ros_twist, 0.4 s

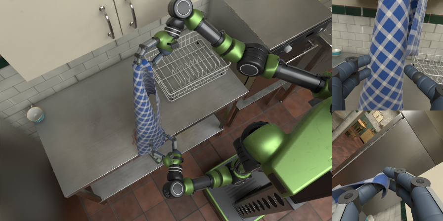R 529 417 1576, -19 98 -2, 51 12 85, 0, tips 0 -6 145, 12 2 147, -12 3 147. L 375 454 1178, 100 5 -3, 5 -100 0, 52, tips 0 35 145, 12 -34 146, -12 -34 147. Camera 12 596 2360, 36 -19 -91, -51 -86 -3

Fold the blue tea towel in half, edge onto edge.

right_twist: {linear: {x: 0.000, y: 0.000, z: 0.000}, angular: {x: 0.00, y: 0.00, z: 0.00}}
right_gripper: {position: 0.000}
right_thumb: {thumb_x: 0.000, thumb_y: 0.000, thumb_z: 0.000}
right_index: {index_x: 0.000, index_y: 0.000, index_z: 0.000}
right_middle: {middle_x: 0.000, middle_y: 0.000, middle_z: 0.000}
left_twist: {linear: {x: 0.088, y: -0.077, z: 0.034}, angular: {x: 0.05, y: 0.25, z: -0.30}}
left_gripper: {position: 0.038}
left_thumb: {thumb_x: 0.000, thumb_y: -0.021, thumb_z: 0.000}
left_index: {index_x: 0.000, index_y: 0.017, index_z: 0.001}
left_middle: {middle_x: 0.000, middle_y: 0.020, middle_z: 0.002}
